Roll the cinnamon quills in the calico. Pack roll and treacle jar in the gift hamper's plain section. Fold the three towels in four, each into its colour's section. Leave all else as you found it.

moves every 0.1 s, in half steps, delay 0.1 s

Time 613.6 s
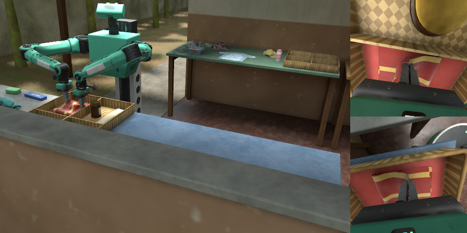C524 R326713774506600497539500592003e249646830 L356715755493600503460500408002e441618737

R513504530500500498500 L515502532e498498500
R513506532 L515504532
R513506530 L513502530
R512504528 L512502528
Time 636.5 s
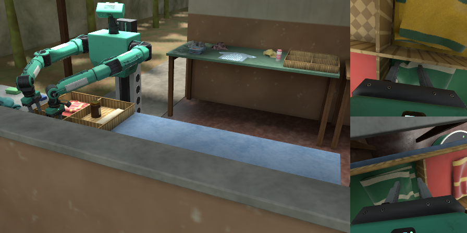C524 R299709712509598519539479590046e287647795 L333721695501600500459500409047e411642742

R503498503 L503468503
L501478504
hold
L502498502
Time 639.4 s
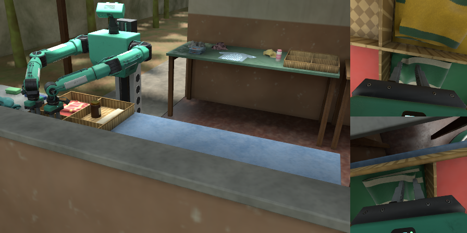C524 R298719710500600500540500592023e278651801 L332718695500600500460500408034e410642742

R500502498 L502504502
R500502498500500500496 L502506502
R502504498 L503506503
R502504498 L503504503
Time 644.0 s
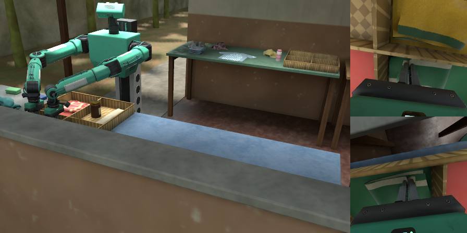C524 R297722708496600492540509591005e277652802 L332722695500600499459499409004e409644743

hold
L501502504500500500500
L503502503500500500504
hold
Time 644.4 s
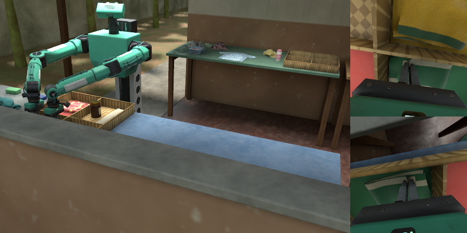C524 R297722708496600492540509591005e277652802 L332722695500600500459500409005e409645743

hold
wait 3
R500494502 L503496503
R500488502 L503490503
R500482502 L501484504
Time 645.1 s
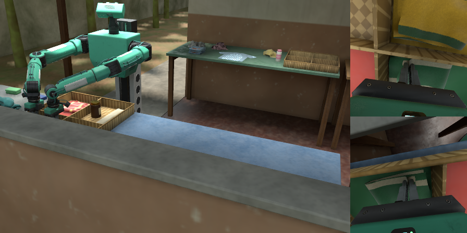C524 R296721708496600492540509591005e276651802 L332722695500600500459500409005e409644743

R502478502 L501478504498498500500
R502474502504500499500 L502470502
R503468503509500496500 L502466500500500500500
R505464503511500496500 L502466500
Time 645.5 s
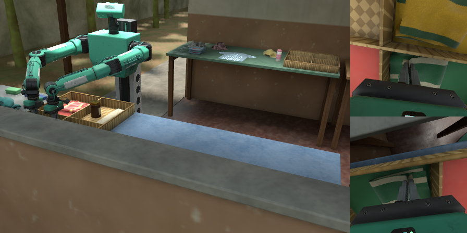C524 R297716708498600496540505592005e277649801 L332716695500600500460500408005e410641742

R500466502509500496500 L502468502
R500478502506500499500 L502478502
hold
R502498502
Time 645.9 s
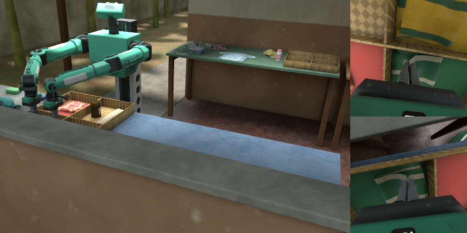C524 R297712708499600500540500592005e279647799 L332712695500600500460500408005e411639742

hold
hold
hold
R504504509 L504502509
R506510517 L505508515
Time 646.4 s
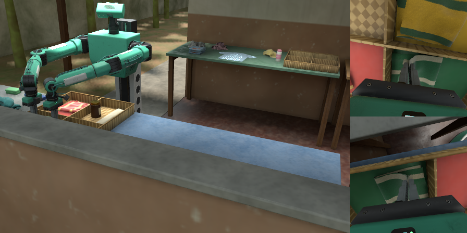C524 R297712708499600500540500592005e279647800 L332712695500600500460500408005e411639742

R507514521500500498500 L508512517
R509514521 L508512517e504502499
R509512521 L508512517
R508512519 L507510515
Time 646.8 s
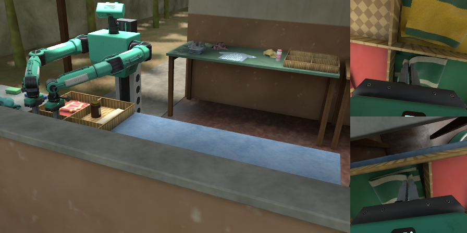C524 R298715712500600500540500592005e275649802 L333715699500600500460500408005e414638741

R506516511 L504514509
R503518503 L502516502
R500516498 L500516498
R499510496 L499510496
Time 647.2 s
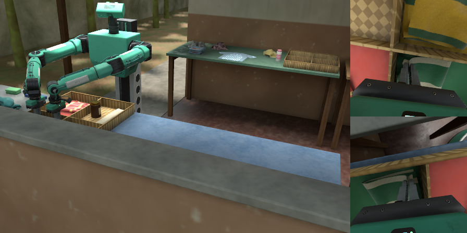C524 R299719713500600500540500592005e275651803 L333719699500600500460500408005e414641741

R499508496 L499508496
R497508497 L500510498
L500506500
hold
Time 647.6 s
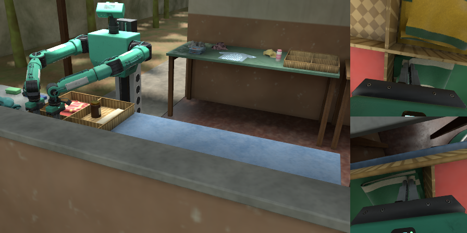C524 R298721712500600500540500592005e276652802 L333721698500600500460500408005e413643741

hold
R500498502
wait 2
R502500502 L502500502
R502502502 L502502502
R500502502 L502502502
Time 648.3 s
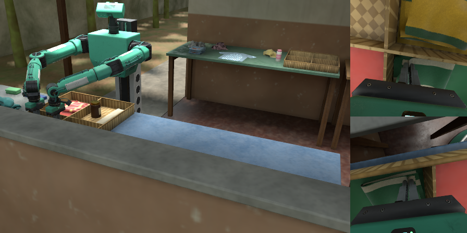C524 R298722712500600500540500592005e276652802 L333721698500600500460500408005e413643741

R500502502 L500502502
R500504502 L500502502
R500502502500500500514 L502504502500500500514
R500498500500500500504 L502502500500500500505
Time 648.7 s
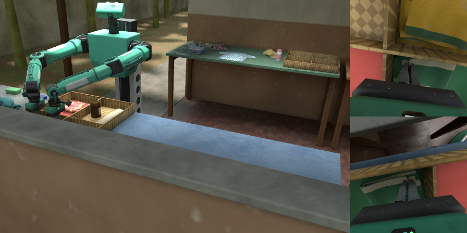C524 R298722712500600500540500592010e277653802 L333722698500600500460500408005e412644741

R500494498500500500494 L500500500500500500507
R500498498 L500500500
R500502498500500500504 L502498500500500500504
R500502498 L502500500
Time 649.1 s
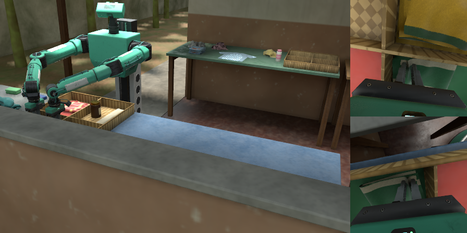C524 R298722711500600500540499592016e277653801 L332722698500600500460500408018e412644742

R500502498500500500503 L500502500500500500505
R500502498 L500500498
R500502498500500500504 L502502498500500500505
R500502498
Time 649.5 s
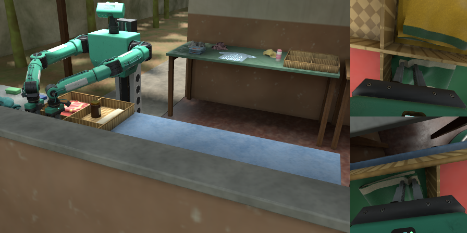C524 R297722710500600500540499592023e278653801 L332722697500600500460501408028e411644742

R500502498500500500504 L500502500500500500505
R500502498 L500504498
R500502498500500500504 L500504500498500500504
R497502497 L500502500
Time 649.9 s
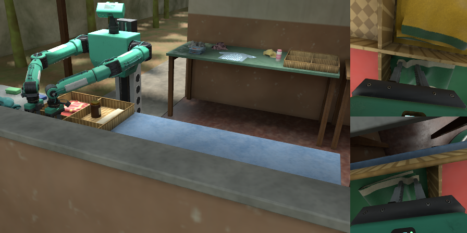C524 R297722710500600500540499592030e279653800 L332722696500600501460501408037e410645742

R497502497500500500504 L500502500500500500505
R500504498 L500504498
R498502498
hold
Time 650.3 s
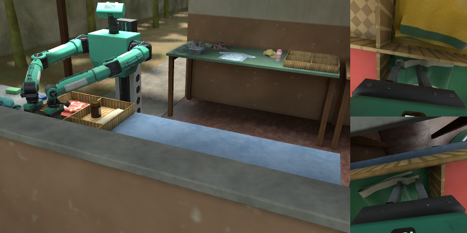C524 R297722709501600500540499592034e280653800 L332722696500600500460501408042e409645743

hold
hold
R500494502498500502500 L502494500
R500486502 L502486500
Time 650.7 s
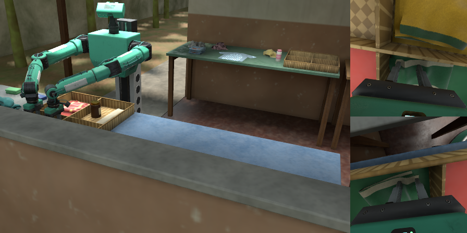C524 R297722709500600500539500592034e280653800 L332722696500600501460501408042e409645743

R501480504 L502480502
R503474503500500500513 L503472503498500500509
R502456502 L503456503
R504440501500500500515 L502442502500500500512
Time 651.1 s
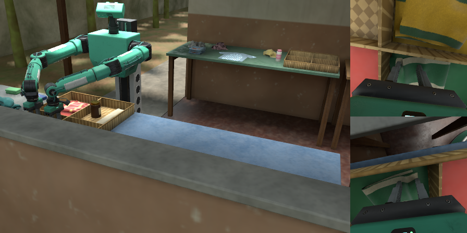C524 R297718709500600500540500592047e279650800 L332718696500600500460500408051e411641742

R504434501 L502436500
R505440503 L500438502
R503460503 L500460502
hold
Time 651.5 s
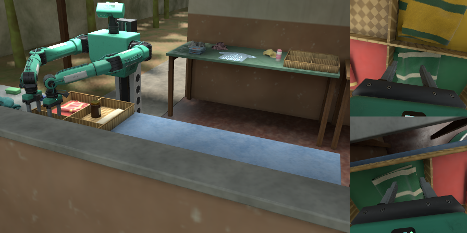C524 R297705709500600500540500592060e278645800 L332705695500600500460500408060e412636742

hold
hold
R500486510500514500504 L515486505500486500504e508488498
R498474519500530500508e489486506 L528474508500470500508
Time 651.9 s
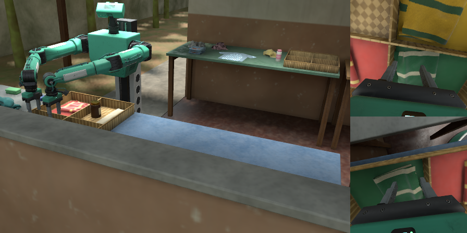C524 R297704709500600500541500591060e277645801 L332705695500600500461500408060e413634741

R496468521500534500500e486482511 L532468507500466500500
R498470521500534500513 L530472506500466500505
R498472521500534500500 L531472503500466500500
R498472521500534500517 L531472503500466500504
